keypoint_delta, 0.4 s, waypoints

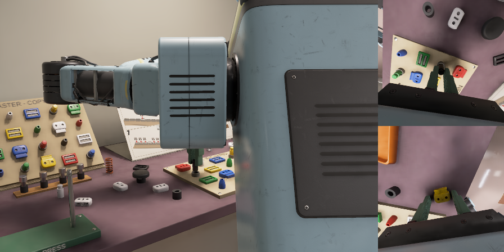R 342 382 1124, 0 100 0, 90 0 -43, 51. L 15 344 1010, 1 100 1, -70 0 71, 14. Base. Camera 397, 0 24 97, 100 0 0

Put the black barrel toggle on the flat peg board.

R500500500 L500512500505500496497500505 B500500500
